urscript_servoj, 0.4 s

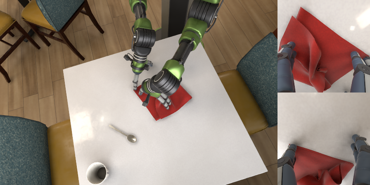R joints -36 14 84 -23 -68 -140, 520 59 18, -5 0 -100, -100 1 5, 126, tips 0 -76 145, 12 74 147, -12 74 147. L joints 1 23 72 36 -93 93, 608 171 20, 0 7 -100, 1 -100 -7, 126, tips 0 75 145, 12 -74 147, -12 -74 147. Torso joints 607. Camera 886 342 879, -29 -27 -92, -48 87 -10
servoj([-0.6353, 0.2450, 1.4642, -0.4004, -1.1928, -2.4463]) # right
rq_move(0) # right
set_thumb([0.000, -0.076, 0.145]) # right
set_index([0.012, 0.074, 0.147]) # right
set_middle([-0.012, 0.074, 0.147]) # right
servoj([0.0090, 0.4007, 1.2501, 0.6316, -1.6287, 1.6179]) # left
rq_move(0) # left
set_thumb([0.000, 0.075, 0.145]) # left
set_index([0.012, -0.074, 0.147]) # left
set_middle([-0.012, -0.074, 0.147]) # left
set_torso([0.607])

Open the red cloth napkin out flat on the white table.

servoj([-0.6306, 0.2530, 1.4454, -0.3879, -1.1978, -2.4528]) # right
set_thumb([0.000, -0.075, 0.145]) # right
servoj([0.0410, 0.4509, 1.1882, 0.5697, -1.6373, 1.5785]) # left
set_thumb([0.000, 0.075, 0.146]) # left
set_middle([-0.012, -0.073, 0.147]) # left
